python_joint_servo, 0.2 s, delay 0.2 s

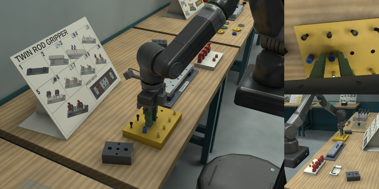R joints -64 53 72 0 55 64, 368 496 47, 0 0 -100, 1 -100 0, 26. Torso joints 501. Base. Camera 53 1173 616, 39 -75 -53, -88 -47 1
arm.servo_j([-1.125, 0.926, 1.258, 0.005, 0.959, 1.115])
arm.gripper.move(0.026)
torso.move(0.501)
base.move(0.000, 0.000, 0.000)

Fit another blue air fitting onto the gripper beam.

arm.servo_j([-1.124, 0.927, 1.257, 0.005, 0.958, 1.114])
arm.gripper.move(0.000)
